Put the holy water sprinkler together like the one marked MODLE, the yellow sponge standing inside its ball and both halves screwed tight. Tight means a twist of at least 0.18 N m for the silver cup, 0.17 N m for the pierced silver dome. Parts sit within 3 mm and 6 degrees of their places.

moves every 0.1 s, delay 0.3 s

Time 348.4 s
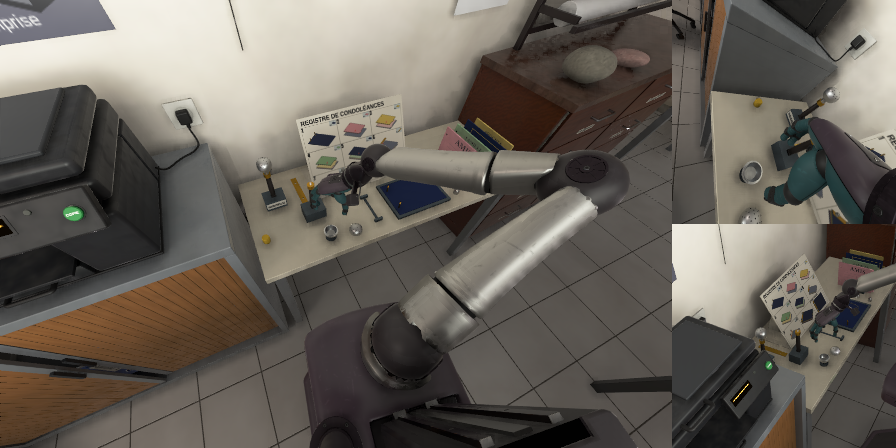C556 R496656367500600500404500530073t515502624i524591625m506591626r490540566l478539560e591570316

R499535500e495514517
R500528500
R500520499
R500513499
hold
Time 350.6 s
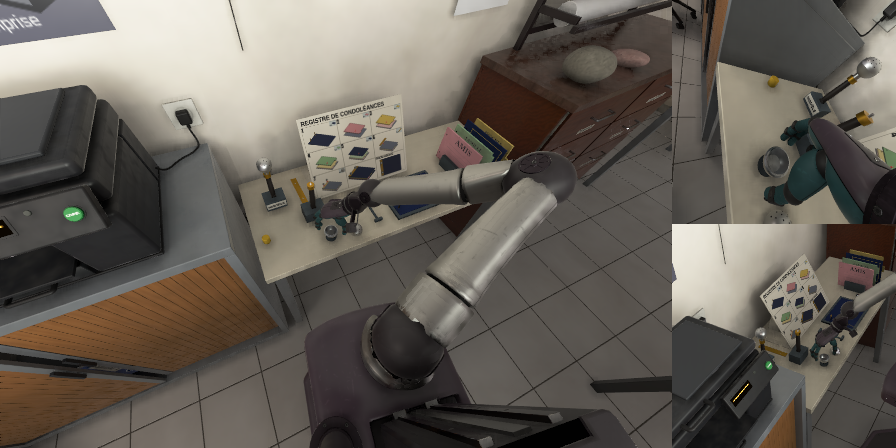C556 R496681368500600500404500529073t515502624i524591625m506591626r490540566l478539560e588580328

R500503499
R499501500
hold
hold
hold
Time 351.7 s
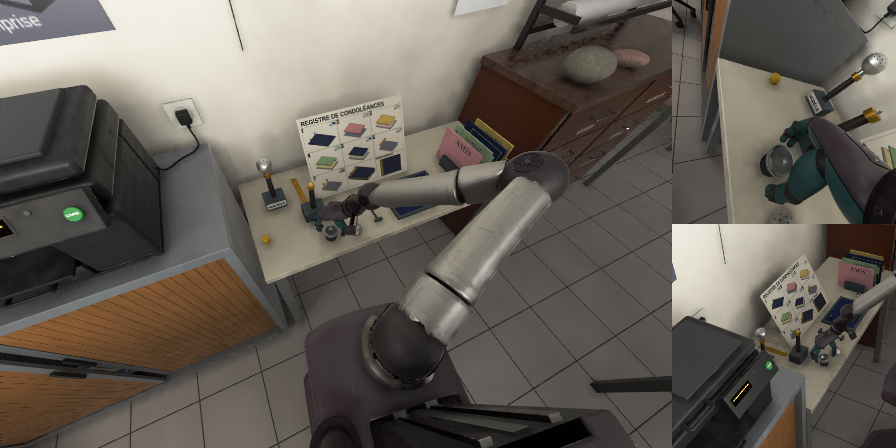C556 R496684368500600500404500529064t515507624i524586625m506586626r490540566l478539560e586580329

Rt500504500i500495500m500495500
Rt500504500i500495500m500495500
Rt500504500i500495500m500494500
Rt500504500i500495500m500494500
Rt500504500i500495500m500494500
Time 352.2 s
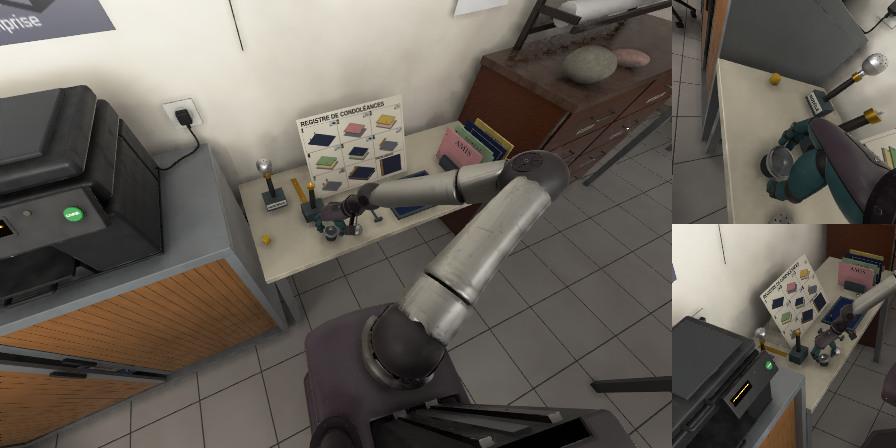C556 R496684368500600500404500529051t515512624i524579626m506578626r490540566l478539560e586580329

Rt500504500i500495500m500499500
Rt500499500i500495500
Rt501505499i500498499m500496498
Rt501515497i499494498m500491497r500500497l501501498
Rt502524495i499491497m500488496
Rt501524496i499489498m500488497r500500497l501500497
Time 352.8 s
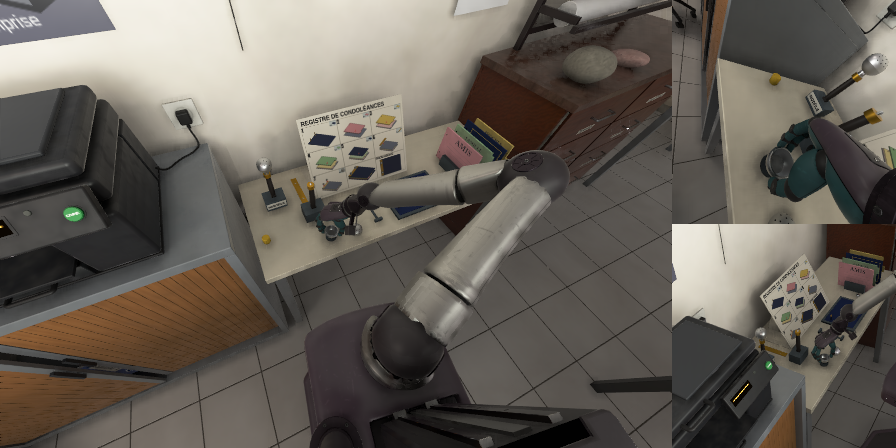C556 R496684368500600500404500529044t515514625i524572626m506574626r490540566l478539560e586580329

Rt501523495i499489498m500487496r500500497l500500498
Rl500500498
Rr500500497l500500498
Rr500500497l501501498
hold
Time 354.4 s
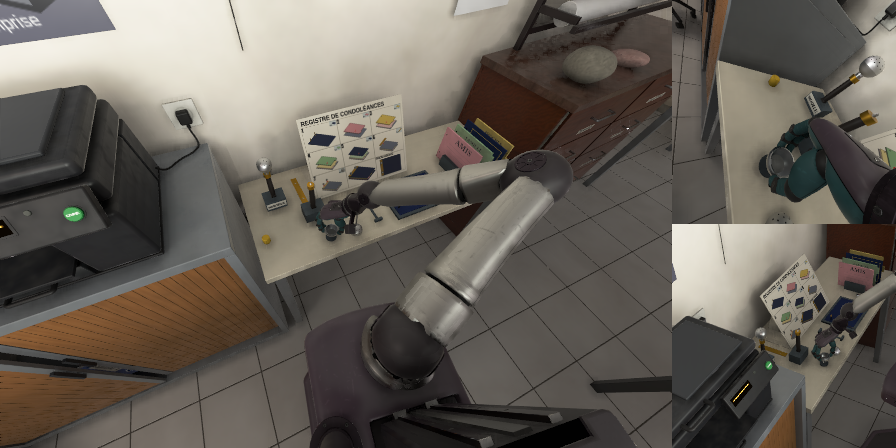C556 R496681367500600501404500529040t515517624i524572625m507573625r490542556l478542551e587579328

R501479500
R501474500
R501466499
R501461498e507489483
R501457498
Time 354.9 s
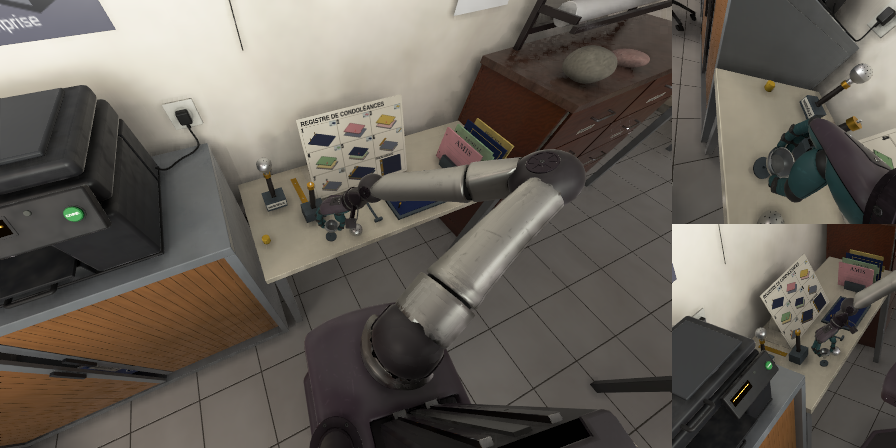C556 R496673368500600501404500530040t515517624i524572625m507573625r490542556l478542551e588576324

R500457498499500500500
R500458499
R500459500
R498460505
R495461510
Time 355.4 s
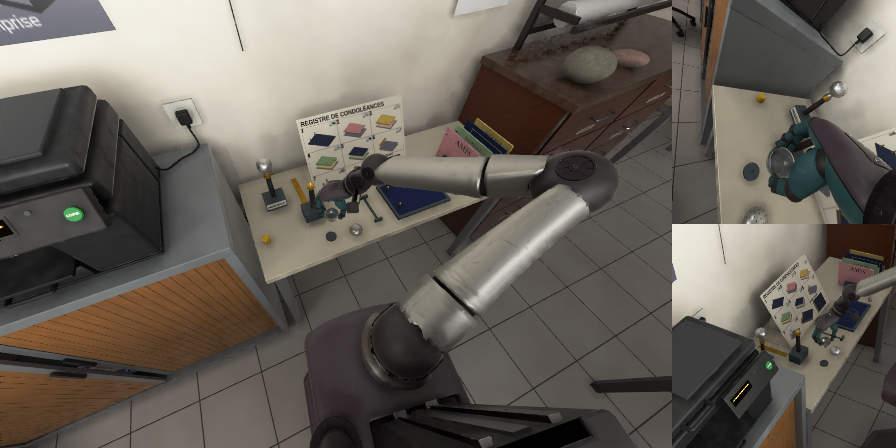C556 R496655367500600500404500530040t515517624i524572625m507573625r490542556l478542551e591570316

R489465517
R484470523e487499515
R479479529
R476487533
R475494535
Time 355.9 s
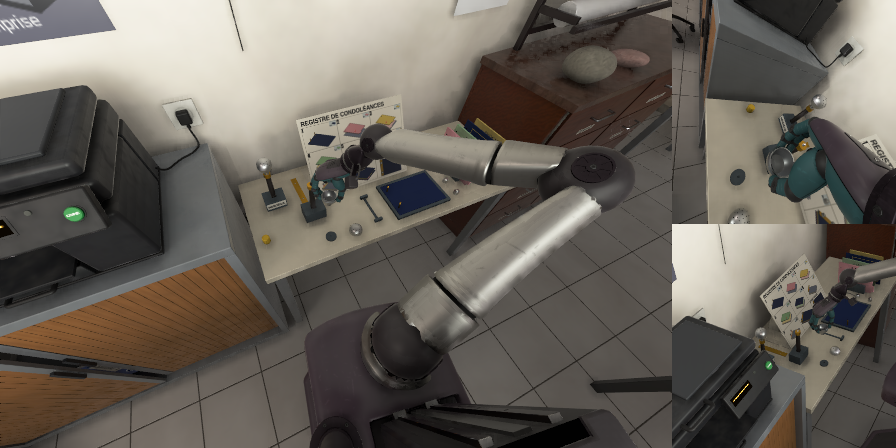C556 R493639373500600500404500529040t515517624i524572625m507573625r490542556l478542551e588566316

R476498536
R478501532
R482503527
R487506518
R492507511
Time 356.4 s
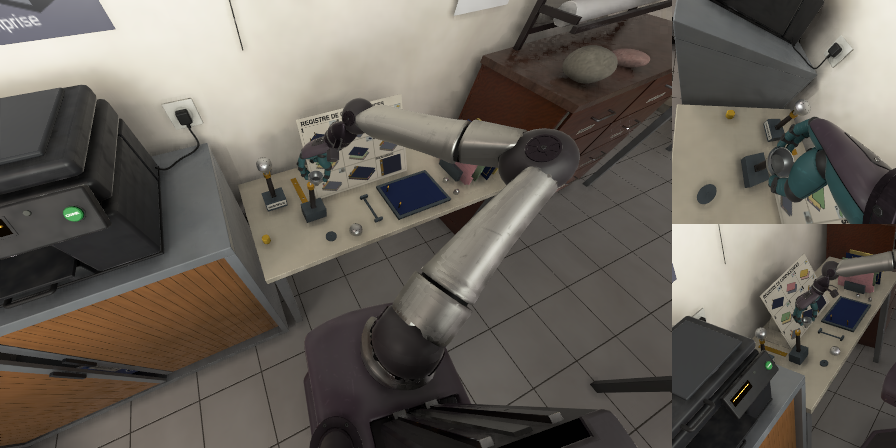C556 R482636388500600499404500529040t515517624i524572625m507573625r490542556l478542551e577569329

R497505505
R499502502
hold
hold
hold
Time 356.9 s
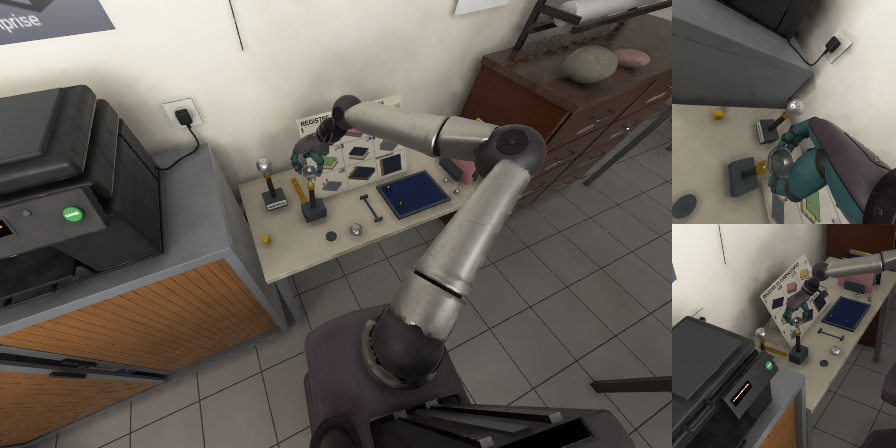C556 R478639393500600500404500530040t515517624i524572625m507573625r490542556l478542551e573571333

hold
R500499498
hold
R500500498499500499500
R500502498499500498500
R499503498498500498500
R499504498498500498500
R499504498498500498500
R500504498499500498500
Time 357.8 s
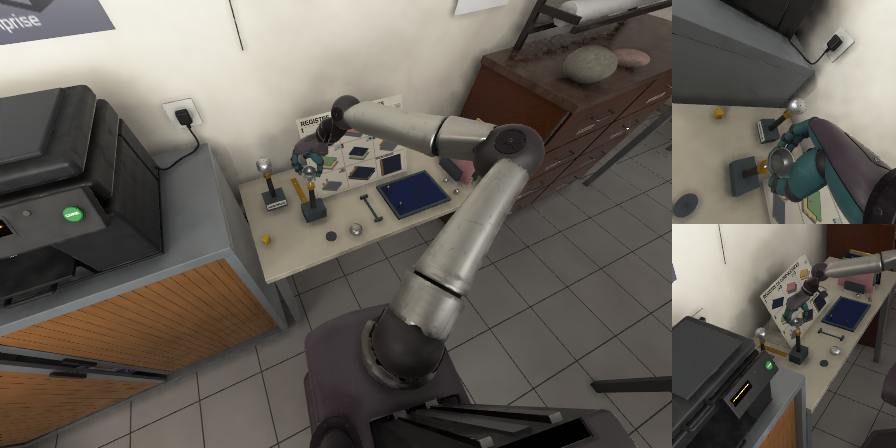C556 R478640393502600498404502529040t515517624i524572625m507573625r490542556l478542551e572571334

R500502498499500498500e498503503
Re499503503
R500500499
hold
hold
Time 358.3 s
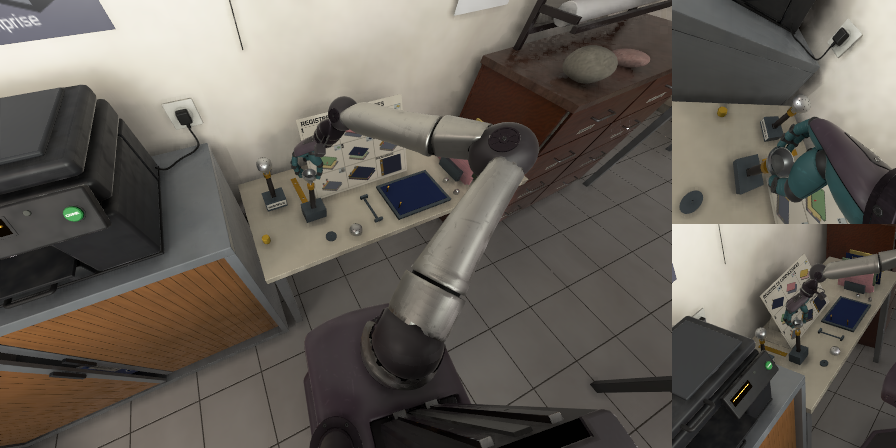C556 R478641392505600496405506529040t515517624i524572625m507573625r490542556l478542551e571572335

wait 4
R500500499
hold
hold
R500500499
Rt503523495m499487497r500501500
R500500499
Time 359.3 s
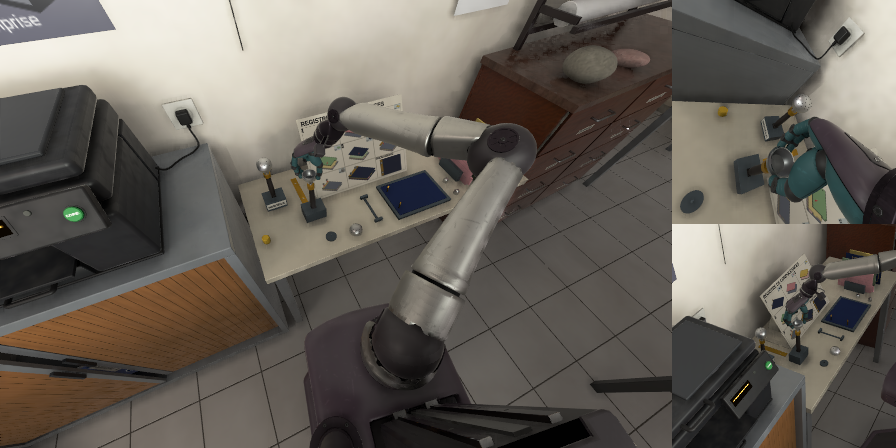C556 R478642392505600496405506529040t515517624i524572625m507573625r490542556l478542551e571572335

R500500499
R500501499
R500501499
R500501499t500523495i499488497m500488496
hold
hold
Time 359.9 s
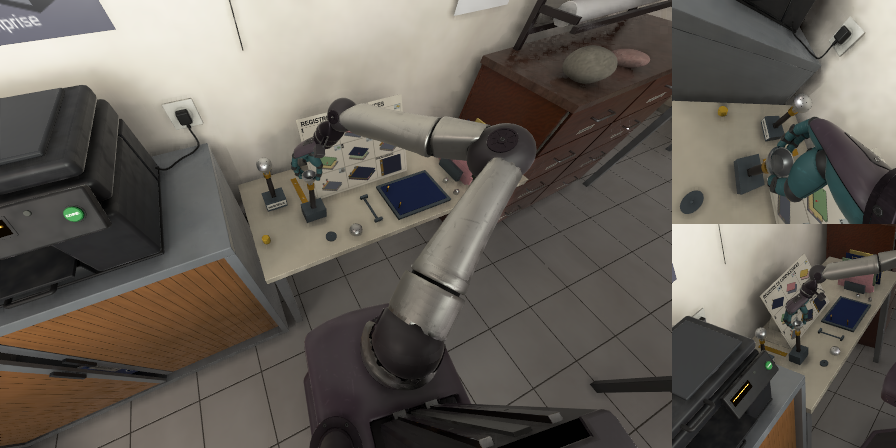C556 R478643392505600496405506529040t516517624i523572625m506572626r490543556l478542551e571572335

R501501499
hold
R501502499
R500499499
hold
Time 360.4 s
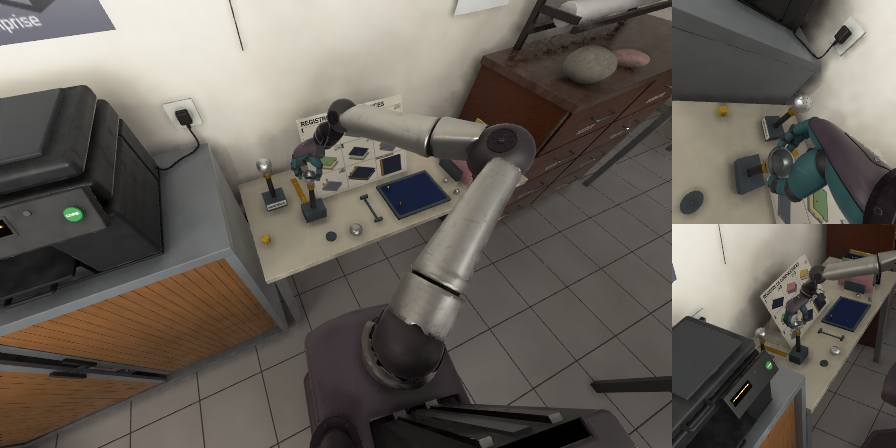C556 R478643392505600496405506529039t516517624i524571625m506572626r490543556l478542551e571572335

hold
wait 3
R501499499500504500500
R501500499500512500500
R501501499500519500500
R501501499500522500500
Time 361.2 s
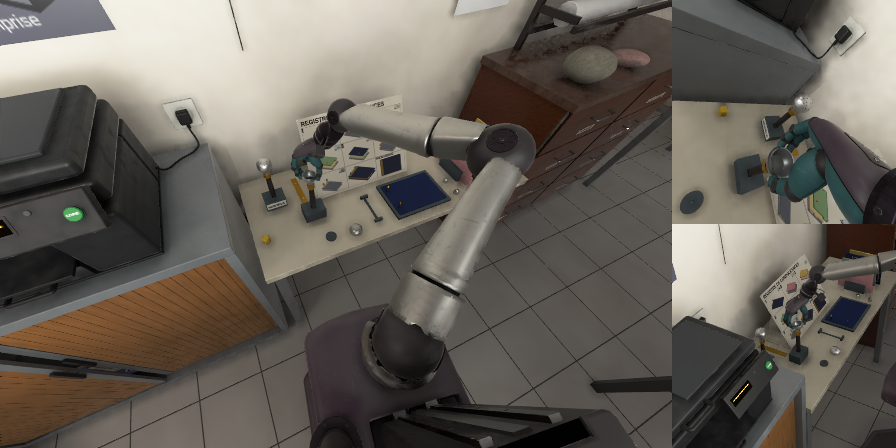C556 R478643392505600496405506530039t516517624i524571625m506572626r490543556l478542551e571572335

R501501499500523500500
R501501500500524500500
R501501499500524500500
R501501499500524500500
R501500499500524500500
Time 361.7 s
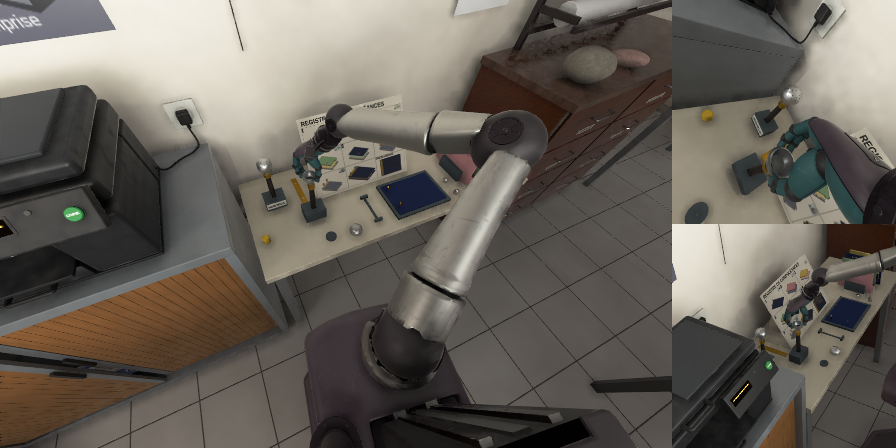C556 R478643393503600495417506556039t515517624i524571625m506572626r490543556l478542551e565559329

R501501499500524500500
R501501499500524499500
R501500499500524499500
R501500499500524500500
R501499499501524500500t500523495i499491498
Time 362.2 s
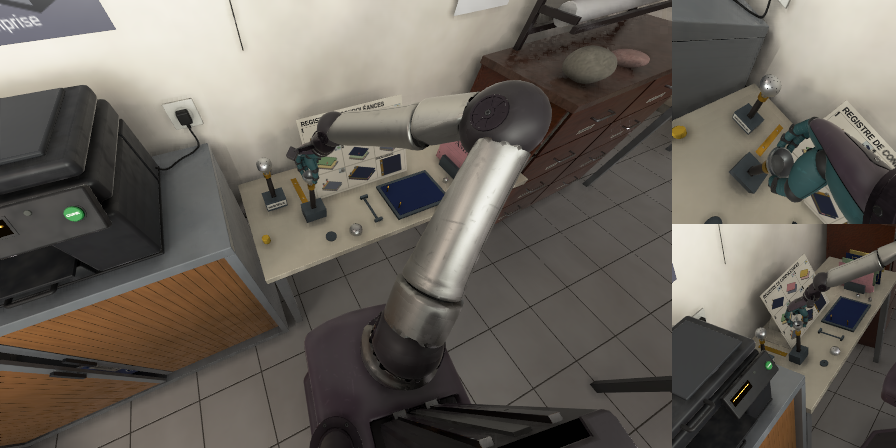C555 R477639394501600494445506584039t515517624i524571625m506572626r490543556l478542551e547543319

R501500499501524500500
R501500499500524500500
R502500499500524500500
R502501499500524500500
R501501499500524499500
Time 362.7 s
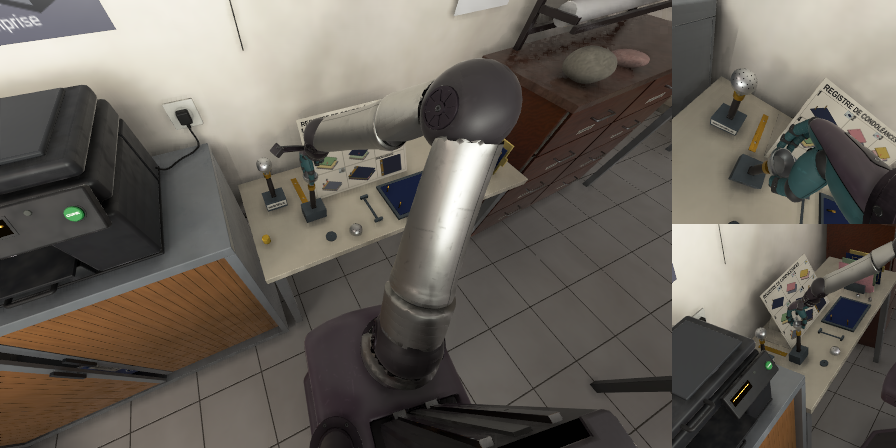C555 R477640394499600494479506598038t514518624i524570625m506572625r490543556l478542551e530536312

R501500499500524499500
R501500499500524499500
R501501499500524500500
R501501499500524500500
R501501499500524500500
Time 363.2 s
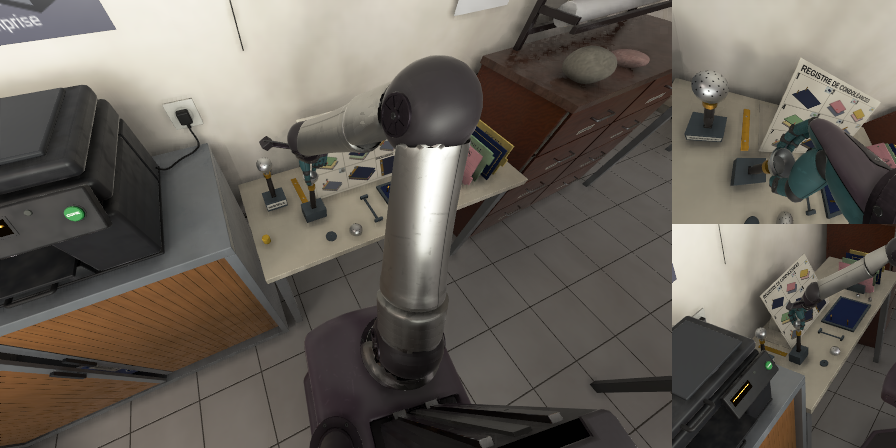C555 R478640393497600494516506599038t514518624i524570625m506572625r490543556l478542551e520535311

R501501498500524500500
R501501498500524500500t503523495
R501501498500523500500
R501501499500524500500
R501501499499524500500
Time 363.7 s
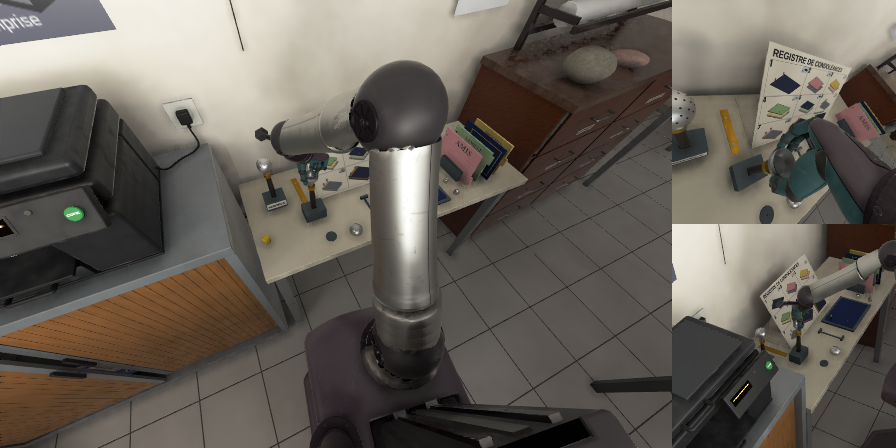C555 R478640393495600497551506586038t514518624i524570625m506572625r490543556l478542551e513537312

R501501498499524500500
R501501498499523500500
R501501498500523500500
R501501499500524500500
R500501499499524500500
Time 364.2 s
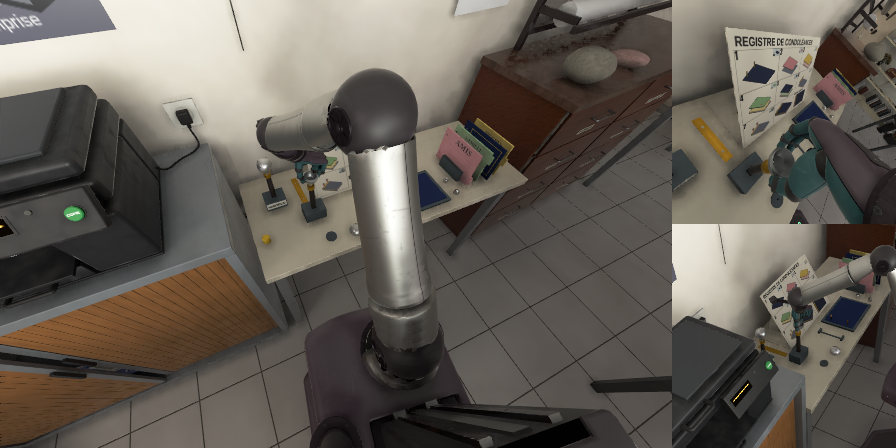C555 R478640393494600499578506562038t515518624i524570625m506572625r490543556l478542551e507541315

R501501499499524500500
R501501498499524501500
R501501498500524501500
R501501498500524501500
R500501499499523500500
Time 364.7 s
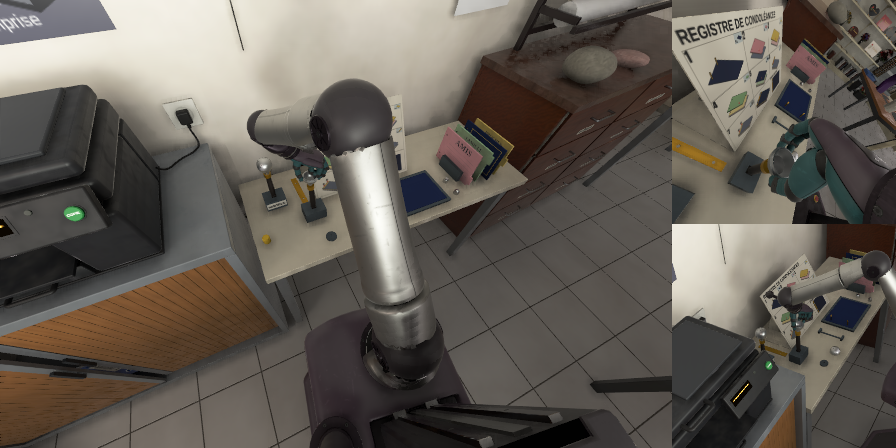C555 R478640393494600501595505530038t515518624i524570625m506572625r490543556l478542551e502545319

R500501499499523500500
R500501499499524500500
R501501498500524501500
R501501498500520501500
R501501499500512501500
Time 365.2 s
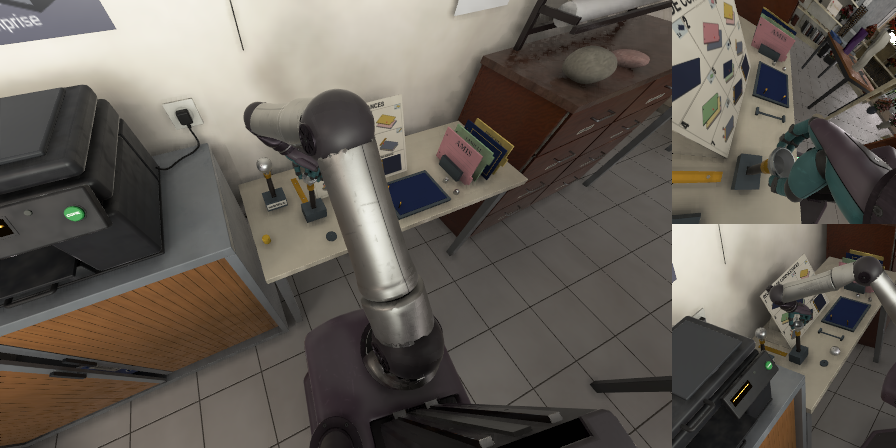C555 R478640392495600503600505493038t515518624i524570625m506572625r490543556l478542551e498551324

hold
hold
R501501499
hold
R501500500499500500500
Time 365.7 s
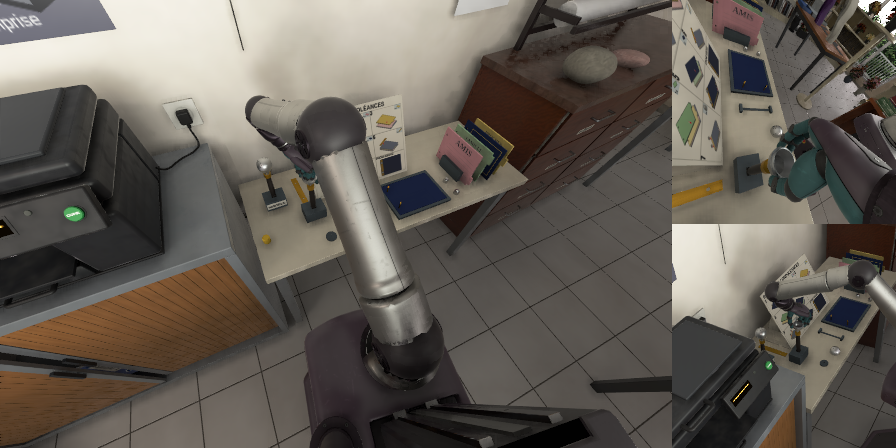C555 R478640392495600505596506472038t515518624i524570625m506572625r490543556l478542551e497554326

R501499501498500500500
hold
R502500501498500500500
R502501501498500500500
R502501501498500500500
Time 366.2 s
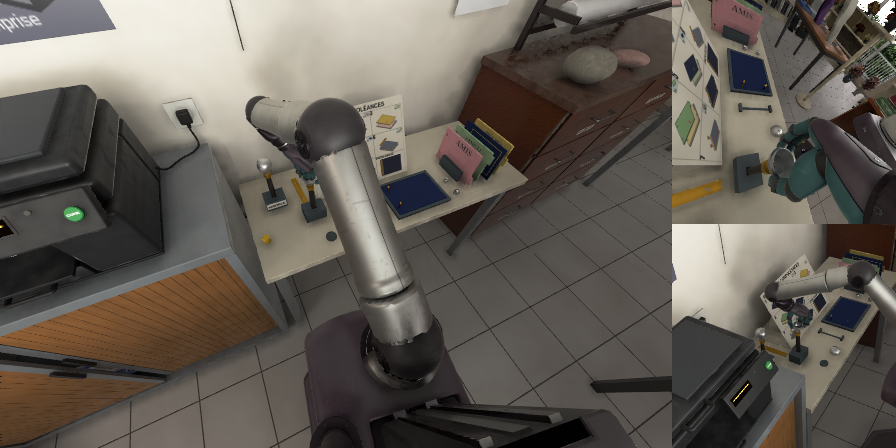C555 R478640392496600503596505471038t515518624i524570625m506572625r490543556l478542551e497555327

R501501502497500500500
hold
R501501501498500499500
hold
R501500500
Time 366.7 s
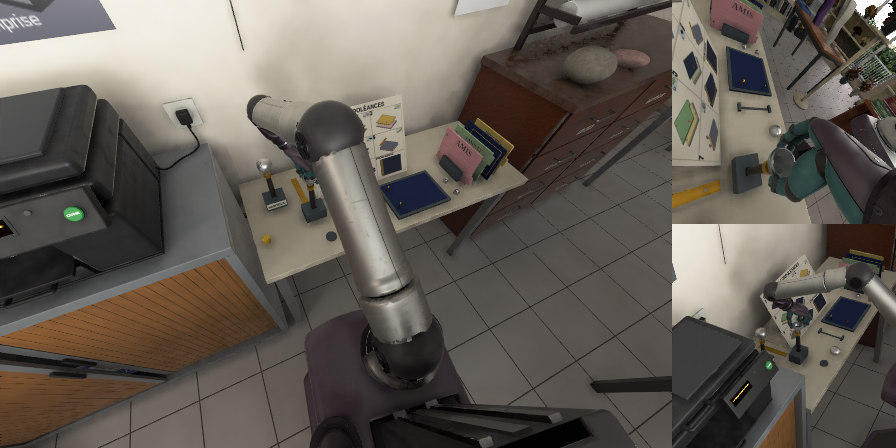C555 R478641393496600500596504471038t515518624i524570625m506572625r490543556l478542551e496557329

R500499500
hold
R501500499t500522495i498491498
hold
hold
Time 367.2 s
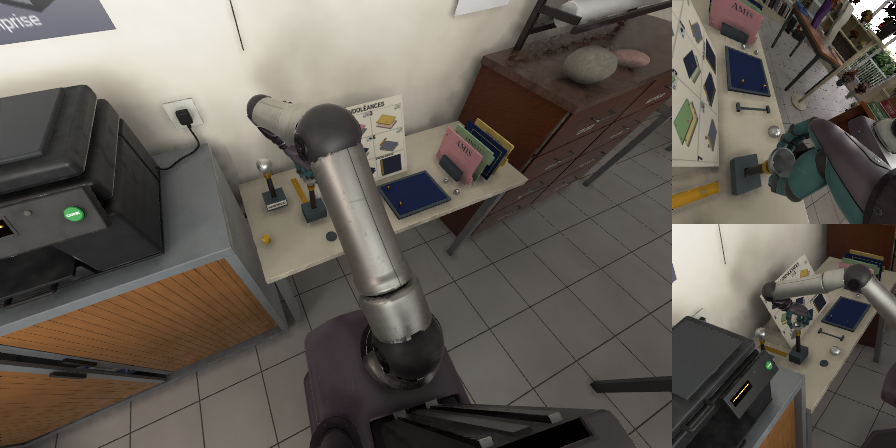C555 R478641393497600498596502471038t515518624i524570625m506572625r490543556l478542551e496558329

hold
R501500499500507501500
R501500499500515501500
R501500499500522501500
R501500499500524501500
R501500499500524501500
R501501499500524501500
R501500498500524501500
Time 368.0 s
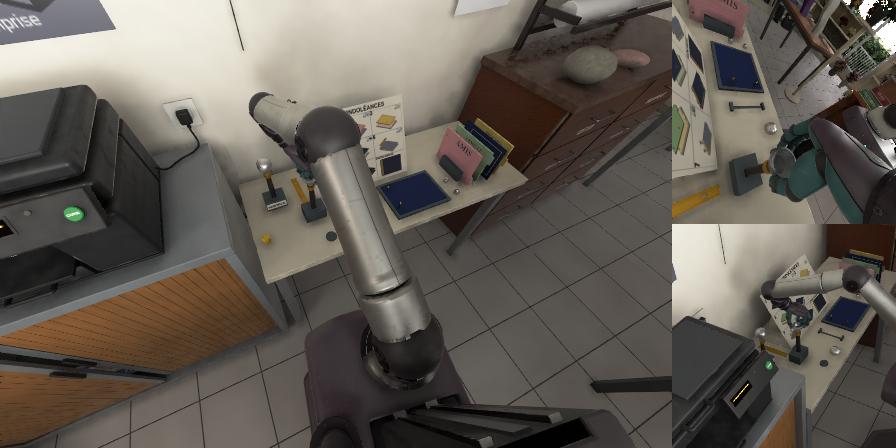C555 R478641393497600499589502454038t514518624i523570625m506572625r490543556l478542551e495561332

R501500498500523501500
R501500499500517500500
hold
R501500499
hold
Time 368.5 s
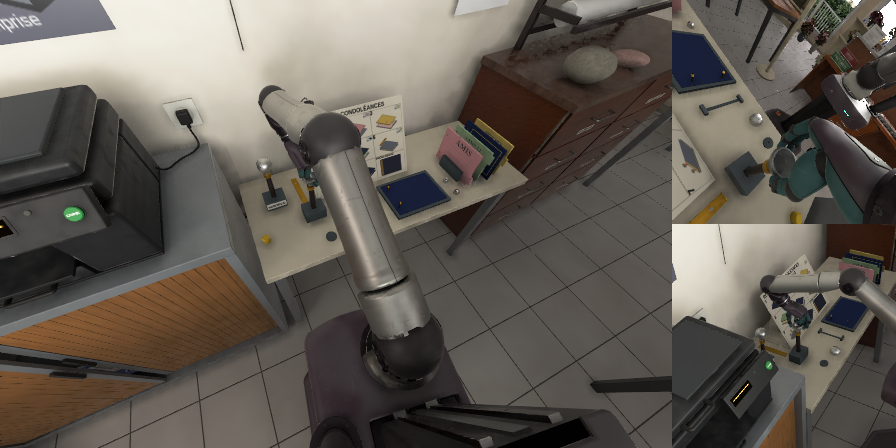C555 R478641393496600500567503426038t514518624i523570625m506572625r490543556l478542551e497566336

hold
Rt501513498i499495499m500493498
Rt500501500i500499500m500499500
Rt500498500i500502500m500502500
Rt500496500i500504500m500504500
Rt500492500i500511500m500511500r500499502l500499501
Rt501488500i500515501m500514500r500498503l500498504
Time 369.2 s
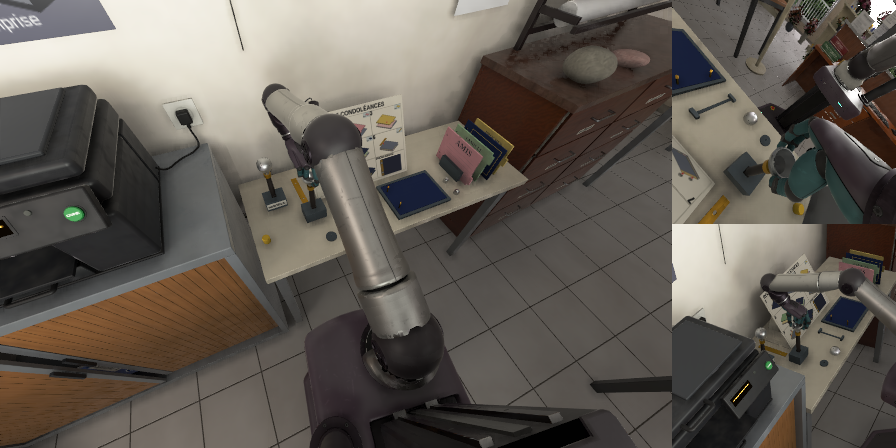C555 R478641393496600500564502423041t514516624i524571625m506573626r490543556l478542551e497566336

Rt501493500i500512500m500510499r500497504l501497504
Rm501504500r500499506l501499505
hold
Rt500501500r500500504l500500503
hold
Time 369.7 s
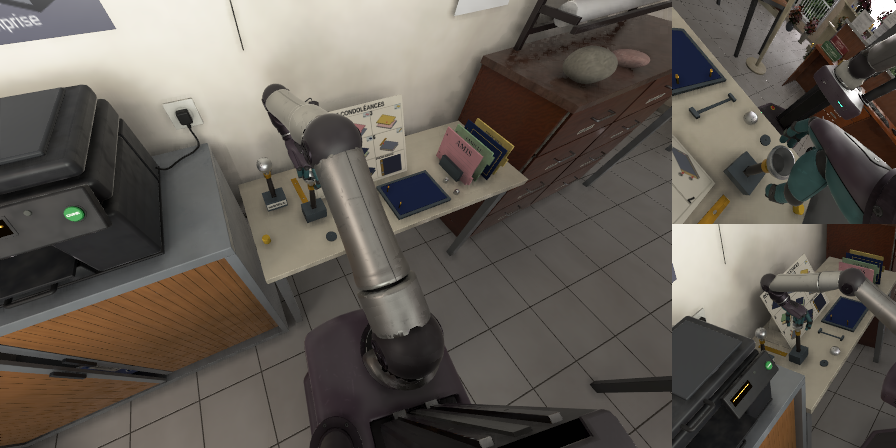C555 R478642393496600500563502423066t515506624i524587625m506587625r490540561l479539555e497566336

Rr500500502l500500502
hold
Rr500500501
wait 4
R502500499
hold
hold
hold
R501498500500500498500
R500497501500499497500
R500498501500490497500
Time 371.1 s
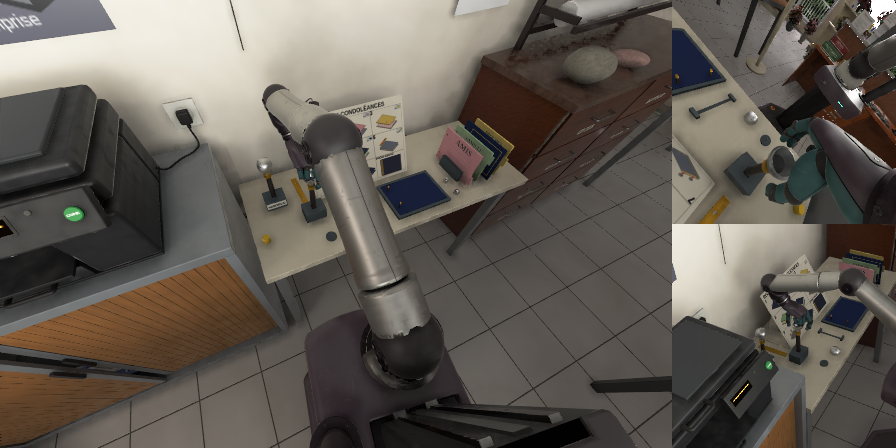C555 R478642393496600500563502423065t515507624i524587625m507587626r490540566l478539559e497566336

R501498500500478498500
R501498499501461499500
R501498498501448500500
R501498498501441500500
R501498498500438500500e510461468
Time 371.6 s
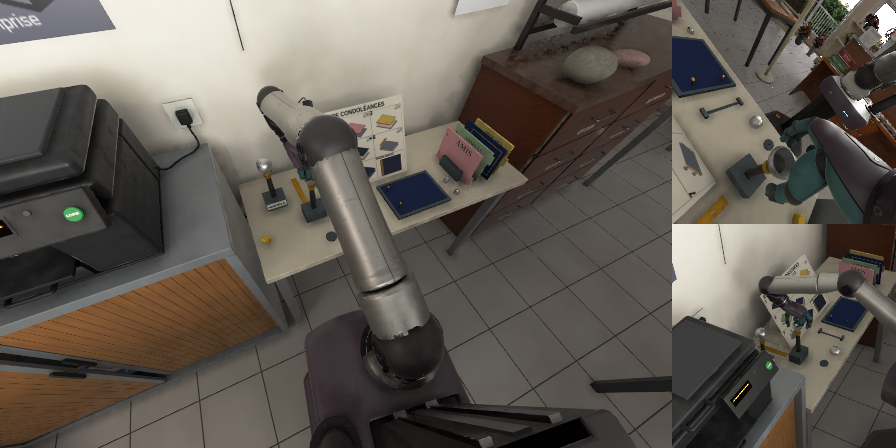C555 R478641393500600500580500439065t515507624i523587625m507587626r490540566l478539559e494564333

R500498499500438500500
R500498499500437500500
R500498499501437500500
R501498498501437500500
R501499498501438500500e535472474
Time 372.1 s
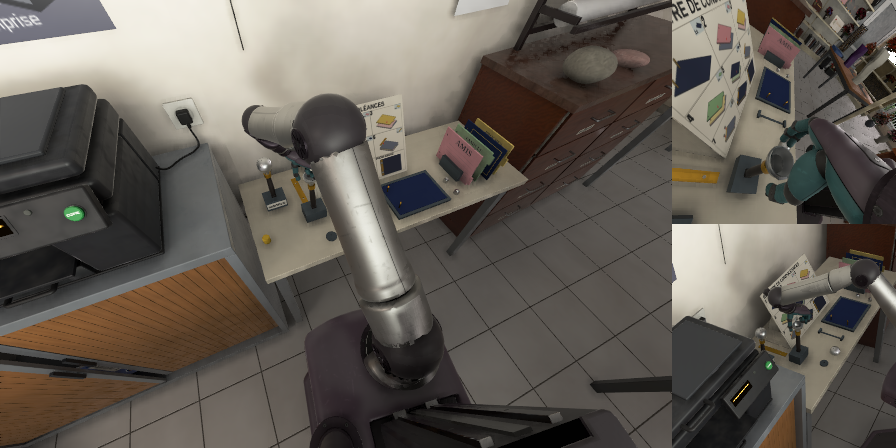C555 R478641393499600499596501527065t515507624i523587625m507587626r490540566l478539559e498547320

R501499498501438500500
R501499498501438501500
R501499497501439501500
R501499497500444501500
R501499498500451501500
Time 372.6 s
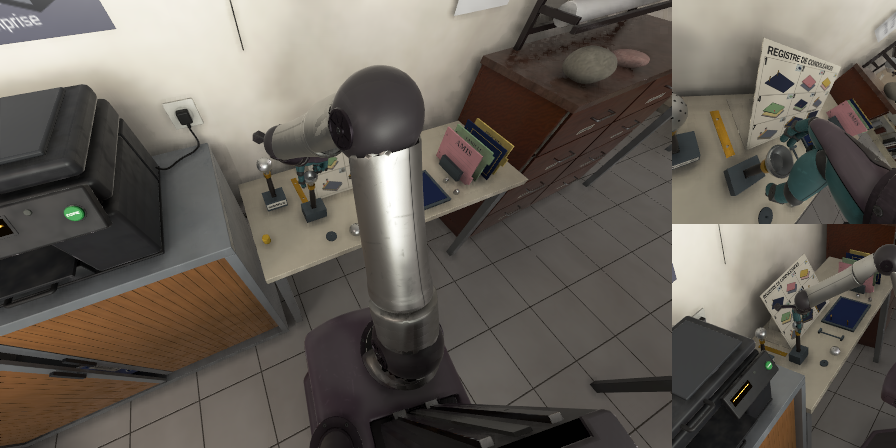C555 R478641393500600499533501594065t515507624i523587625m507587626r490540566l478539559e513535309

R501499500501456501500e561509519
R501499500501458501500
R501498500500459501500
R501496501500458502500
R500496501500453502500
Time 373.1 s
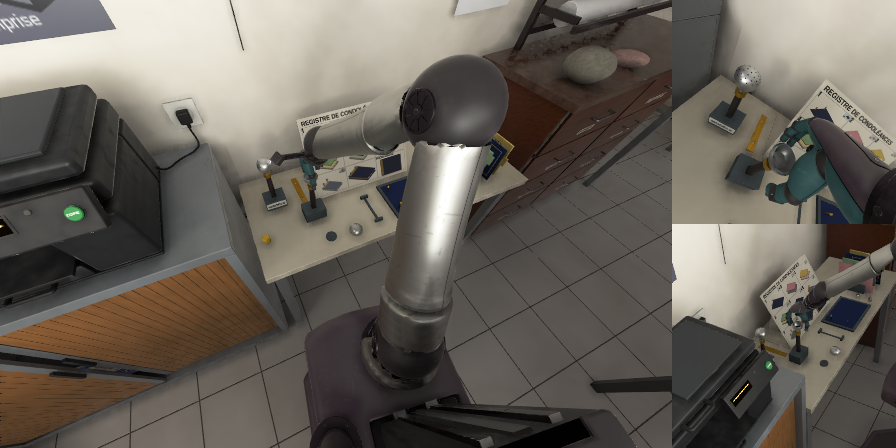C555 R478641393502600499458501591065t515507624i523587625m507587626r490540566l478539559e535536313

R501496501500447502500
R501496500500442502500
R502496500499439502500e530589544
R501497499499438502500e503577542
R501499499499438501500
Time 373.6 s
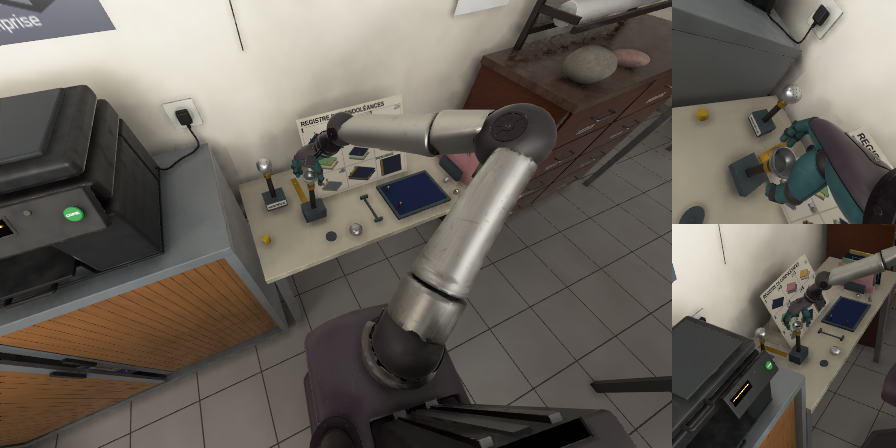C556 R479644392502600501407501536065t515507624i523587625m507587626r490540566l478539559e571567332

R501499498499447501500
R501499498499458501500
R501499498499474500500
hold
hold
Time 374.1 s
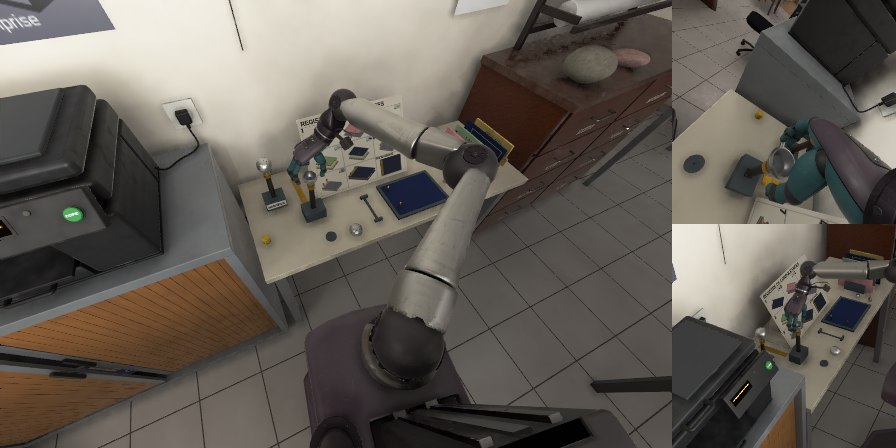C556 R478644392500600501412500453065t515507624i523587625m507587626r490540566l478539559e566591346

hold
hold
hold
R500499499
R499499499
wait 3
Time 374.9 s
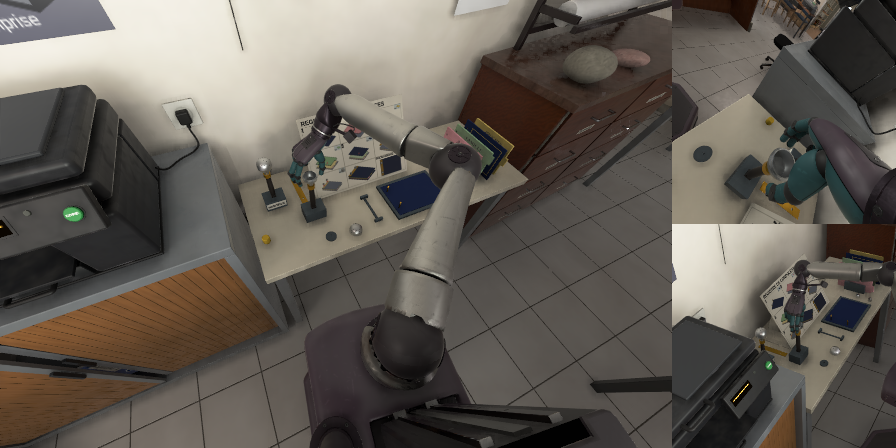C556 R479644392500600500417500444065t515507624i523587625m507587626r490540566l478539559e562592348

R500500500t500505500i500494500m500495499
R500500501t500506500
Ri500494500m500495500
Rt500505500i500495500m500495500
Rt500504500i500495500m500495500
R500499499t500504500i500495500m500495500
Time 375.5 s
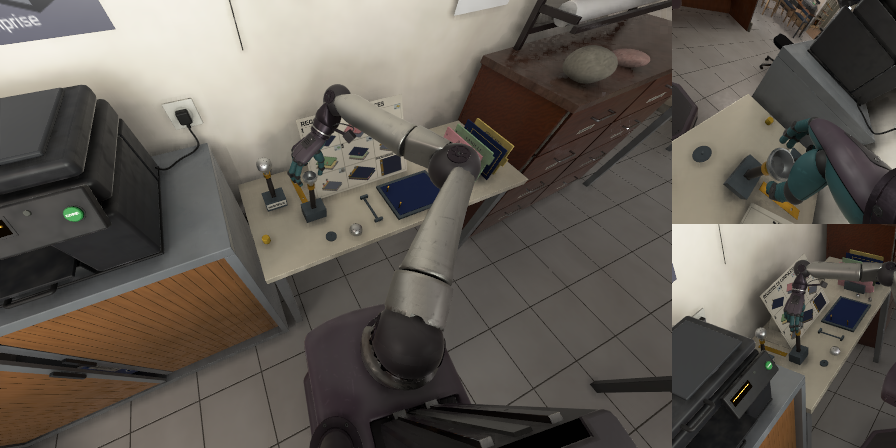C556 R478644392500600500417500444056t515511624i523582625m507582625r490540566l478539559e562592348

Rt500504500i500495500m500495500
Rt500504500i500496500m500495500
Rt500499500i500496500m500501500
Rt500503500i500500501m500499500
Rt501510499i500498500m500496499r500500498l501500499
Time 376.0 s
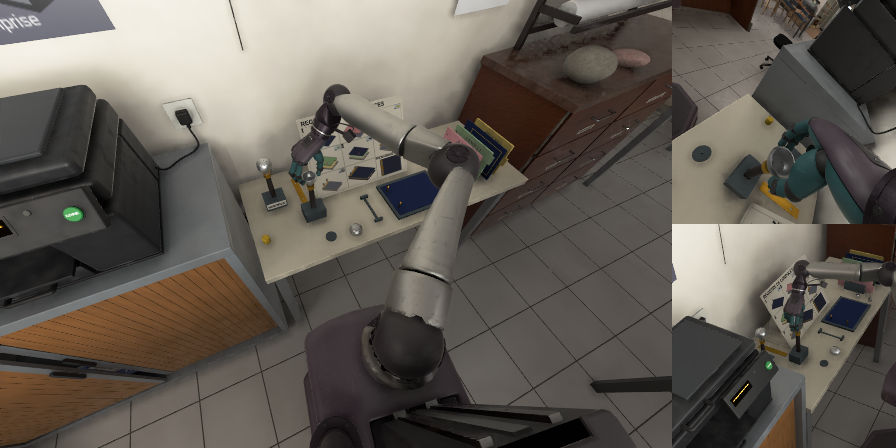C556 R478644392500600500417500444044t515516624i524574625m507575625r490540566l478539559e562592348

Rt501518497i499494499m500492498r500500497l501500497
Rt501517497i499492498m499491498
Rt501518497i499490498m499489498r500500497l501500497
Rr500500497
Rl500500498
Rt501515498i499493499m500492498r500500497l500500498
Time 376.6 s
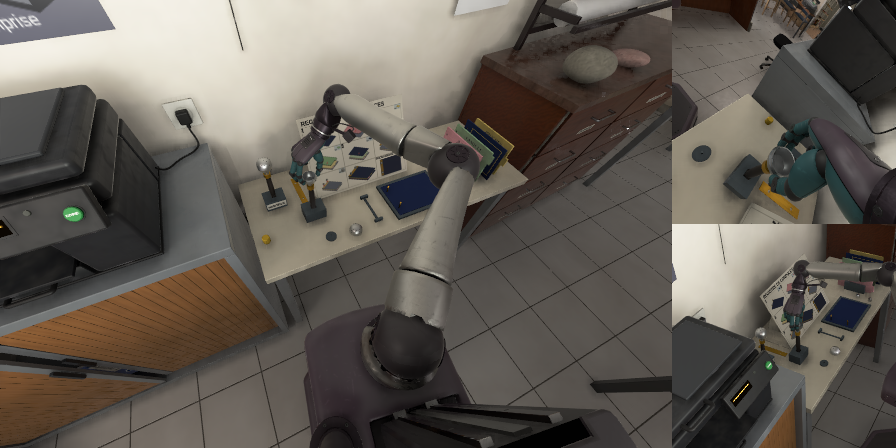C556 R478644392500600500417500444041t515518624i523573625m506575625r490540563l479539556e562592348

Rt500513498i500495499m500493498l500500498
Rr500501497l500501498
R500499499500502500500l500501498
R500500499500514500500r500501498
R500500499500527500500
R500501499500536500500t501513498r500501499l500501499
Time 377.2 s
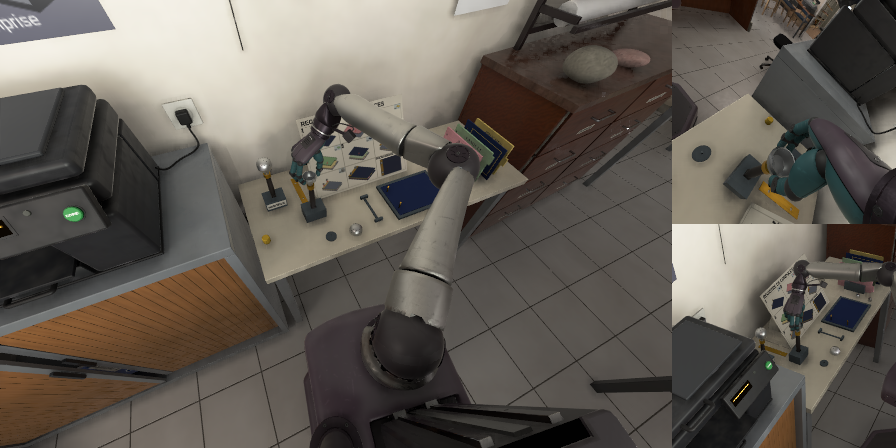C556 R478644392500600500417500444041t515517624i524573625m506574626r490541558l479540553e562592348

R500501500500539501500t502514498i499494499
R500501500500540501500t502516497m500492498r499501499
R500501500500540501500t502518497i499493499r499501499
R500501499500540500500m500491498
R500501499500540500500i499492499
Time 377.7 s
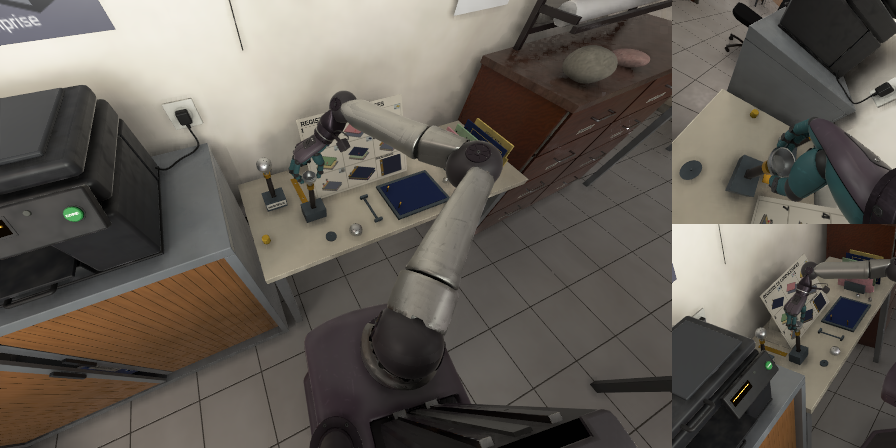C556 R478644392500600500401500485040t514518624i524572625m506574625r490542557l478541551e571583341

R500500499501540500500r500501500
R500500500501540500500
R499500499500540500500
R500501500500540500500
R500500500500540500500
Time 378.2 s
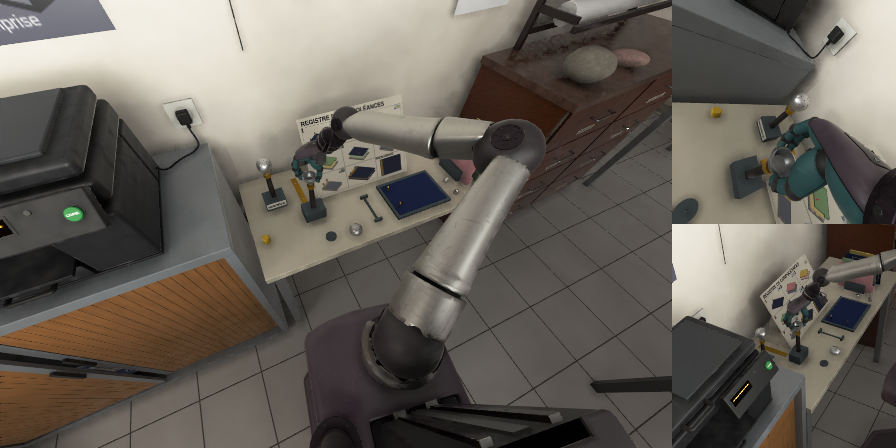C556 R478644393500600500411500545039t514518624i524571625m506574625r490543556l478542551e566560329

R501499500501541500500
R501499500501541500500
R501499500501541500500
R501499500500540500500
R501500500500540499500t503517496i498494498m500491497
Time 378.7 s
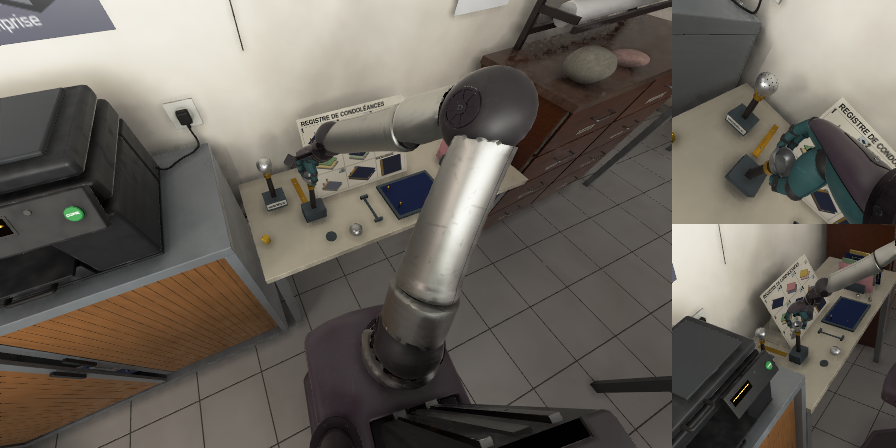C555 R477642394500600499456500590037t514519624i524571625m506573625r490543556l478542551e531536312

R501501501500541499500
R501501500500541499500
R501501500500541499500
R501501500500540499500
R502502500500540499500t501516497i499493499
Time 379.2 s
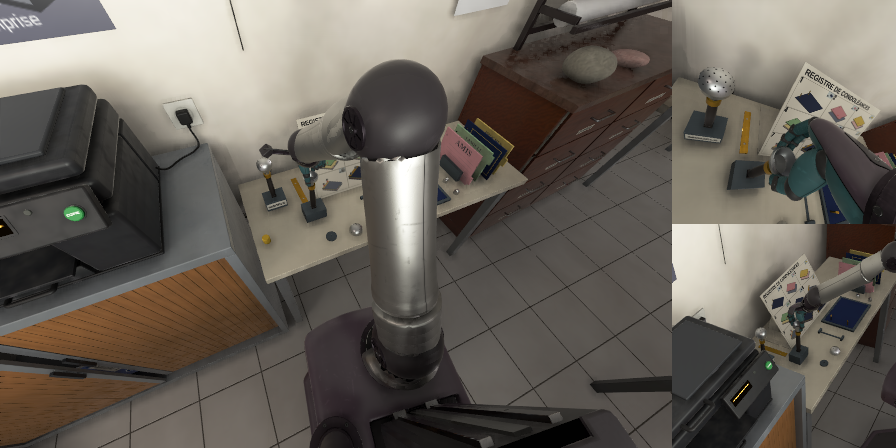C555 R477642394499600500516501599037t516519624i523571625m506573625r490543556l478542551e508535306

R502502499500540500500
R502502499500540500500
R502501498499540500500
R501501499499540500500
R501502498499540500500
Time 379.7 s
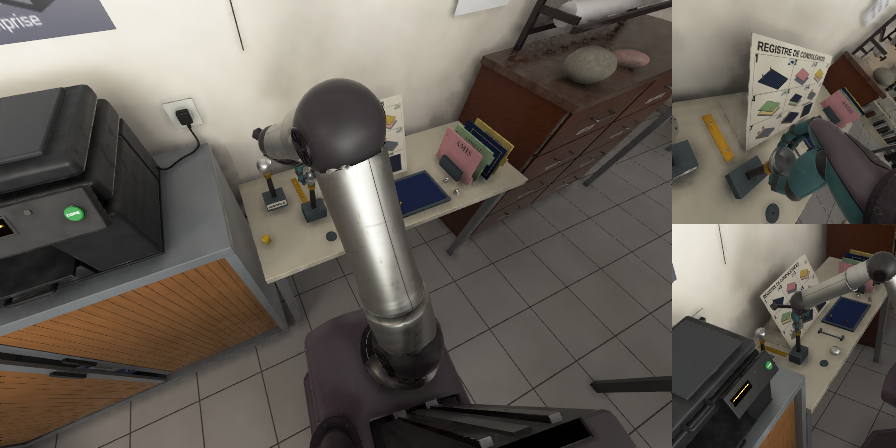C555 R478642394499600501570500571037t516520624i523571625m506573625r490543556l478542551e496541309

R501502498499540500500
R502501498499540500500
R502501499499540500500
R501502499499540500500t500516497m500492498
R501502498499540501500
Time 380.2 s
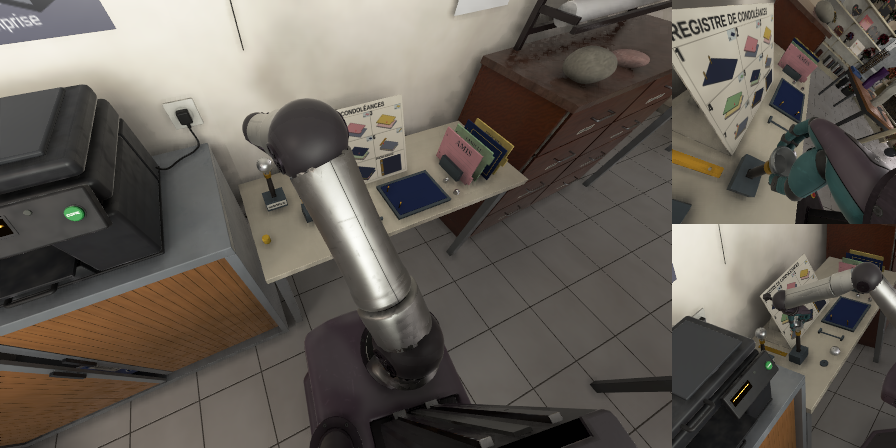C555 R478642394500600501599500517037t516520624i523571625m506573625r490543556l478542551e488551317

R501502498499538501500
R502502498499526501500
R501502499499513501500
hold
hold
